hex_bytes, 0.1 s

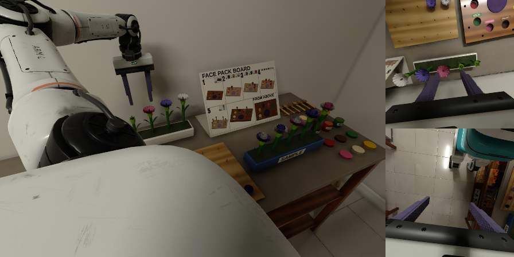R 304 230 -149, -1 100 0, -36 0 93, 128. L -205 375 643, 0 100 0, -93 0 -36, 64. Base. Head 69 39. Camera 601, 0 63 78, 100 0 0

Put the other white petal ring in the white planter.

8008008008008008000008008008008008008007FF6C8801808800800
